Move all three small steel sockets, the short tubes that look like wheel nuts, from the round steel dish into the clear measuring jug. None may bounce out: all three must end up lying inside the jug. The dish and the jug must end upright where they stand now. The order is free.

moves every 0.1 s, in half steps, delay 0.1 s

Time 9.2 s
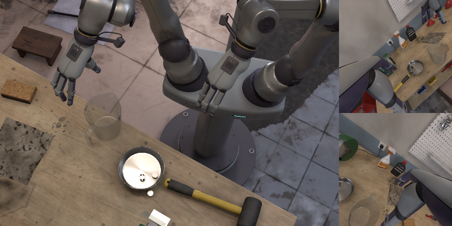C563 R443773409500600500439500421105t516488636i528615637m505616638r482616634 L537767402500600501562499578106t517512636i528385637m506384638r482384634

hold
Rm500499500
Rm500481500r501490502
Rm500458495r504459498
Rm500436476r506431479
Rm500442461r505433459
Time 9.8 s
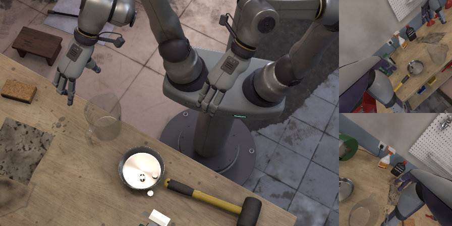C563 R443773409500600500439500421095t516488636i528615637m506584636r485588635 L537767402500600501562499578106t517512636i528385637m506384638r482384634

Rr503461465
Rr501484475
Rm500497495r500495488
Ri500499500r500497492
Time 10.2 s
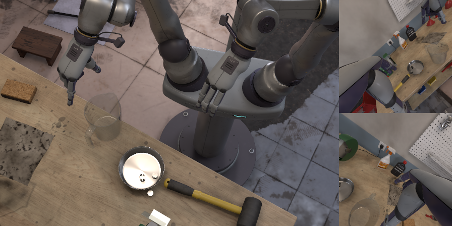C563 R443773409500600500439500421071t517488636i528615637m506537599r489533594 L537767402500600501562499578106t517512636i528385637m506384638r482384634

R507510493t500506501i499494501 L513498501
R521528481t500511501i499489501 L533494499
R538546467498502501500t500512501i499486501 L558490500
R552562451t500512500i499489500 L580486504
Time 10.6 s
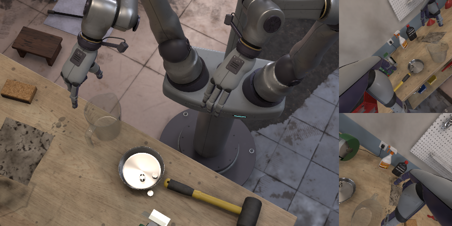C563 R446777406500600500438500421058t517496637i528606639m506537599r489531588 L541766402500600501562500578106t517512636i528385637m506384638r482384634

R559570444498504501500t500511500i499490500 L594484507
R559572441496504501500t500511500i499490500 L595484506
R554572445496504501500t500512500i499490500 L580488504
R554578445496504501500t500511500i499490500 L562494502
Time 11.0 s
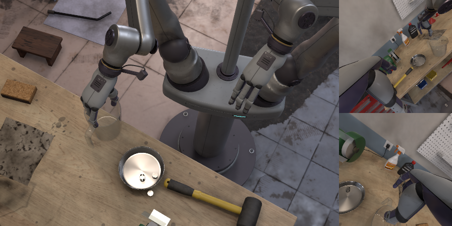C563 R459792394499600498436498423037t517510637i526592639m505537599r489531588 L561762403499600501562500578106t517512636i528385637m506384638r482384634

R553578446496504501500t500510500i499489500 L537496502
R553576446496504501500t500509500i499488500 L517498501
R550574445496504501500t500508500i500493500 L502500499
R552576441497504499500t500502500i499494499m500500499
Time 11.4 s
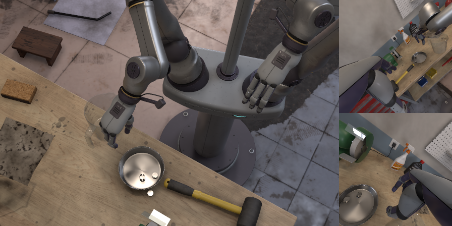C563 R470809382497600496434495425018t517522637i525578639m505537599r489531588 L568762404500600501562500578106t517512636i528385637m506384638r482384634

R551574442497504499500t501515497i498481495m500498496r500499496
R548568442t500502500i500499500m500499500r500500501
R540556452497502499500t500509498i499494498m500499499r500500499
R532542465t499495501i501509502m500501502r500501502
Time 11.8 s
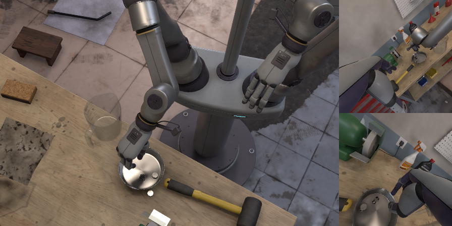C563 R481825369497600495432494427004t517531636i524569637m506535597r489530587 L568762404500600501562499578106t517512636i528385637m505384638r482384634

R522524478r500500501
R511510491
hold
hold
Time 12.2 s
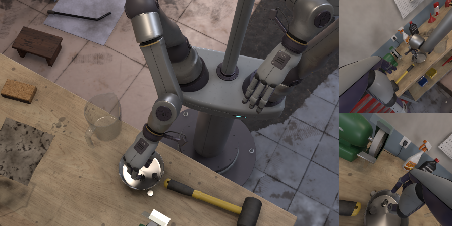C563 R485830365497600494432494427011t516528637i525574638m505536598r489531588 L568762404500600501562499578106t517512636i528385637m506384638r482384634

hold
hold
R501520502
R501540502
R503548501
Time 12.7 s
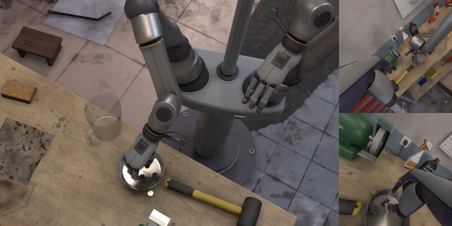C563 R485833366497600494432494427011t516527637i525575638m506536598r489530588 L568762404500600501562499578106t517512636i528385637m505384638r482384634

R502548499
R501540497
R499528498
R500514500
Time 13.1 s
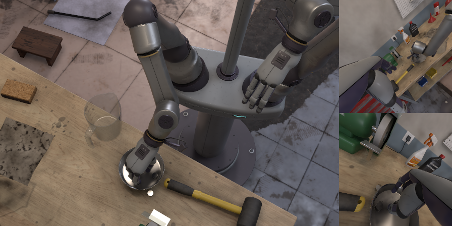C563 R485842365497600494432494427012t516527637i525575638m505536598r489530588 L568762404500600501562500578106t517512636i528385637m506384638r482384634

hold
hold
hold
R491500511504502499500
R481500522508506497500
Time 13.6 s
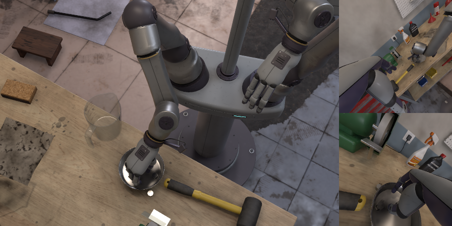C563 R485843365497600494432494427012t516527637i525575638m506536598r489530588 L568762404500600501562499578106t517512636i528385637m506384638r482384634

R481500525509506496500
R484498520508506497500
R491498511
hold
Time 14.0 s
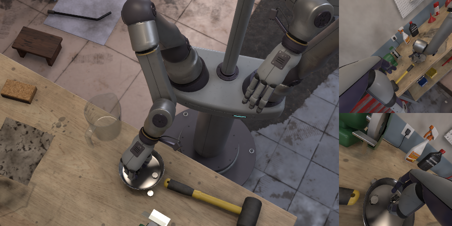C563 R482843370500600500429500430012t516527637i525575638m505536598r489530588 L568762404500600501562499578106t517512636i528385637m506384638r482384634

hold
hold
Rt500506500i499495500
hold
Ri499495500
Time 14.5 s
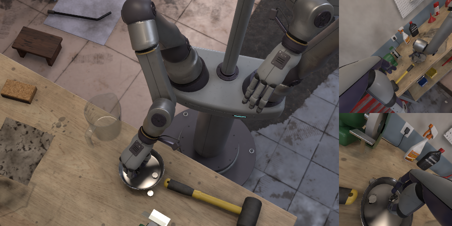C563 R481843371500600500428500430007t516530637i524572638m506536598r489530588 L568762404500600501562499578106t517512636i528385637m506384638r482384634

Rt500504500i499495500
Rt500504500i499495500
Rt500501500
Rt501504499i500495498m500500499r500500499
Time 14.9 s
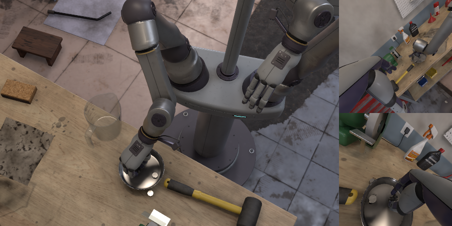C563 R481843371499600500428500430001t516534637i524568639m506536598r489530588 L568762404500600501562499578106t517512636i528385637m505384638r482384634

Rt501509497i499490496m500498495r500499495
Rt502514496i499487495
Rm500498495r500499495
Rm500498495r500499495
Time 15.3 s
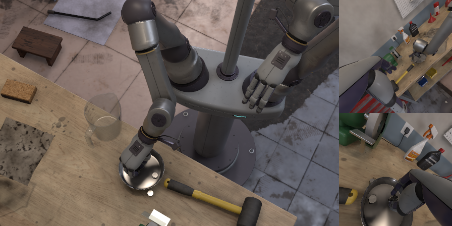C563 R481843371500600500428500430000t516535637i524566638m506535594r489530584 L568762404500600501562499578106t517512636i528385637m505384638r482384634

R500494500m500498495r500499495
R500482500m500498495r500499495
R500464500m500499495r500499495
R501450502m500499495r500499495
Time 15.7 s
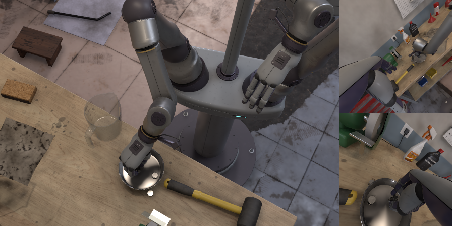C563 R481840371499600500428500430000t516535637i524566638m505533589r489528578 L568762404500600501562499578106t517512636i528385637m506384638r482384634

R499440506m500499495r500500495
R491434511m500499495r500500495
R487438513m500499495
R485448517
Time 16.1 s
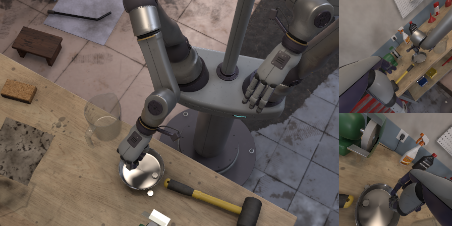C563 R480827372500600500428500430000t515535637i524566638m506532583r489528571 L568762404500600501562499578106t517512636i528385637m506384638r482384634

R488464515m500500496
hold
R498498501
hold
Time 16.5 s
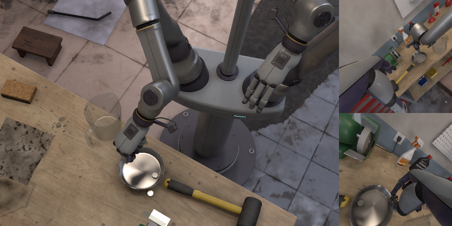C563 R478821375500600500428500430000t515535637i524566638m505532579r489528570 L568762404500600501562499578106t517512636i528385637m506384638r482384634

hold
R487484521503502501500
R473468542504506499500
R466450557507512500500
R460440563513516501500
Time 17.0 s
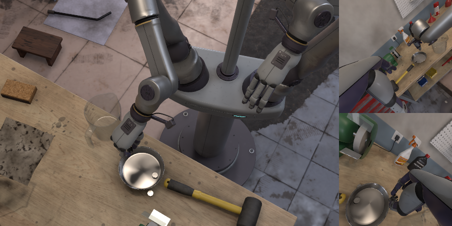C563 R475817379500600502427501432000t515535637i524566638m505532579r489528570 L568762404500600501562499578106t517512636i528385637m506384638r482384634

R454440569517518501500
R449450572517518501500
R446460577518520502500
R447474579518520502500
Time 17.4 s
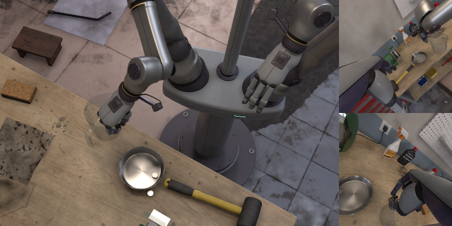C563 R465805394500599512419507442000t515535637i524566638m505532579r489528570 L568762404500600501562499578106t517512636i528385637m506384638r482384634

R454506572516516502500
R460540563511514502500
R477562537508508502500
R490570514
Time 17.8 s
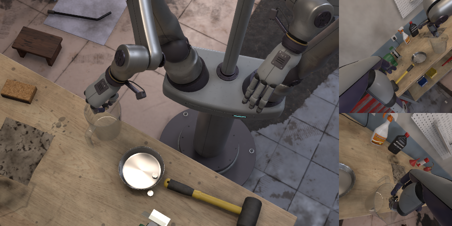C563 R455806410502598522412512454000t515535637i524566638m506532579r489528570 L568762404500600501562499578106t517512636i528385637m506384638r482384634

R498566501
R500554500
R500544500
R498534501
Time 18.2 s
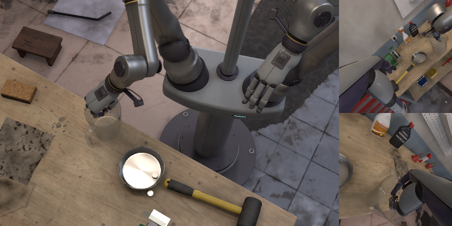C563 R454820412501597524412512455000t515535637i524566638m506532579r489528570 L568762404500600501562499578106t517512636i528385637m505384638r482384634

R500518500
R500504500t504513496
hold
hold
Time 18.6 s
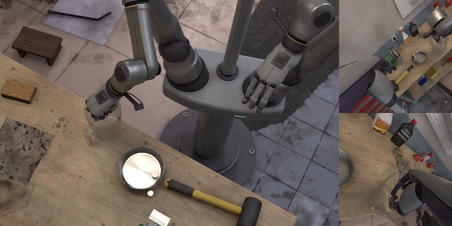C563 R454825412501597524412512455000t515535636i524566638m505532579r489528570 L568762404500600501562499578106t517512636i528385637m505384638r482384634

Rt501506498i499493498
Rt499500500i500499500
R501498502t499499500i500501500
Rt500499500i500502500
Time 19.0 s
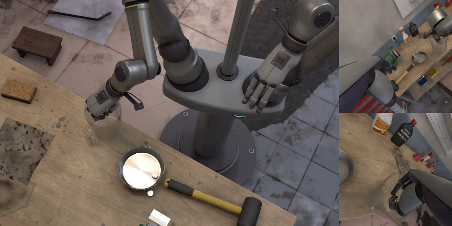C563 R454825412501597524412512455000t516534636i524567638m505532578r489528570 L568762404500600501562499578106t517512636i528385637m506384638r482384634

R503498501t500498500i500502500
Rt500497500i500502500
Rt501492500i501508500m500501508r500500507
Rt501494500m500502510r500501510
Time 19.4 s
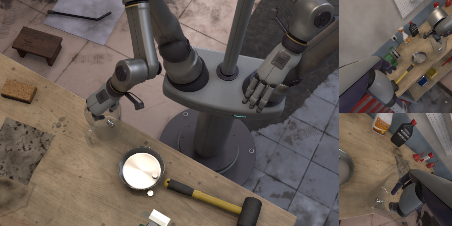C563 R454824412501597524412512455002t515532637i524569638m506532578r489528570 L568762404500600501562499578106t517512636i528385637m505384638r482384634

Rt501496500m500504512r500501510
Rm500503510r500502510
R499496498m500502509r500502508
R499478498m500501506
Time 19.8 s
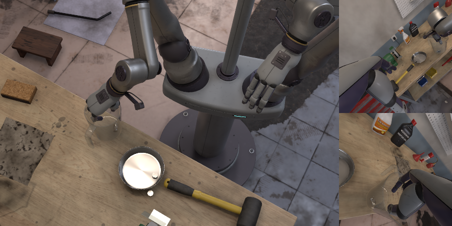C563 R454824412501597524412512455013t516526637i525577638m505535592r489529582 L568762404500600501562499578106t517512636i528385637m505384638r482384634

R499454498m500501504
R501430497
R506418491r500500501
R529432471501502502500
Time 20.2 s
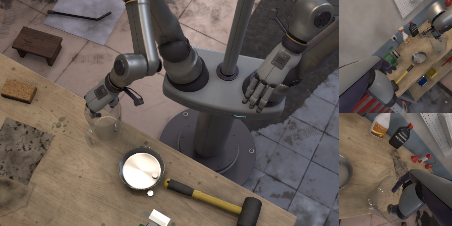C563 R454815412501597523412512455014t516526637i525577638m506536598r489530587 L568762404500600501562499578106t517512636i528385637m505384638r482384634

R549454448502504503500
R565484428503504505500
R568510418501506504500
R565528413502506506500
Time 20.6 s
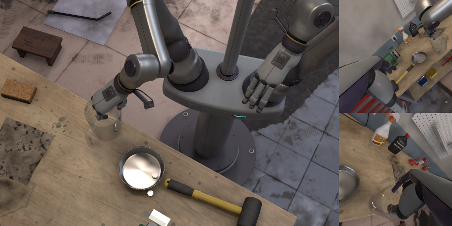C563 R463804402499597524410510457014t516526637i525577638m506536598r489530588 L568762404500600501562499578106t517512636i528385637m506384638r482384634

R554534416502506506500
R552540415502506506500
R549544415502506506500
R543546413502506506500
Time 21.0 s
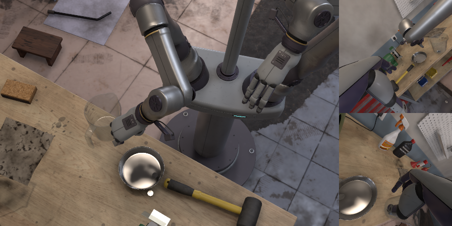C563 R476811383496597526408506461014t516526637i525577638m506536598r489530588 L568762404500600501562500578106t517512636i528385637m506384638r482384634

R541548413502506506500
R540550416501506504500
R541550420501504504500
R537550430499504506500
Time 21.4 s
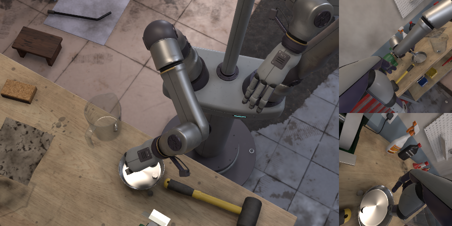C563 R486822364493596528406503466014t516526637i525577638m505536598r489530588 L568762404500600501562500578106t517512636i528385637m505384638r482384634

R535550441499504506500
R522556464
R508562487
R501558502
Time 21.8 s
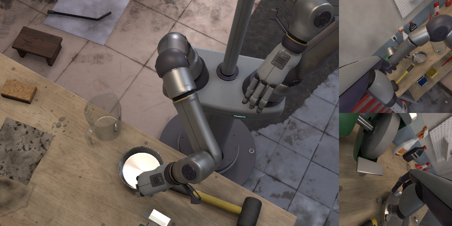C563 R492833352490595529405500469014t516526637i525577638m505536598r489530588 L568762403500600501562500578106t517512636i528385637m505384638r482384634

R499550506
R496534505
R497526502
R498514501
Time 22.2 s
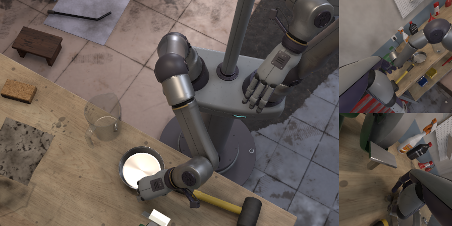C563 R492844352490595528405500468014t516526637i525577638m505536598r489530588 L568762404500600501562499578106t517512636i528385637m505384638r482384634

hold
hold
Rt501502500i500497500
Rt500504500i499494500
Rt500504500
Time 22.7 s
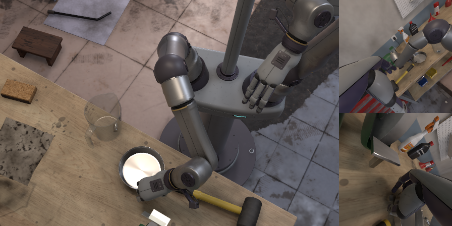C563 R492846352491596528405500468012t516527637i525575638m506536598r489530588 L568762404500600501562499578106t517512636i528385637m505384638r482384634

Rt500504500i499494500
Rt501501500i500497499
Rt501506499i500493498m500499498r500500498
Rt501511497i499489496m500498495r500498495
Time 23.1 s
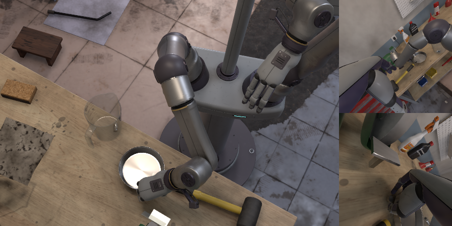C563 R492846352491596528405500468009t516528637i524571638m505536598r489530588 L568762404500600501562499578106t517512636i528385637m505384638r482384634

Rt501513497i499487496m500498495
Rt501513497i499487496m500498495r500499495
Rm500498495r500499495
R503496493t501508499i499492498m500498495r500499495
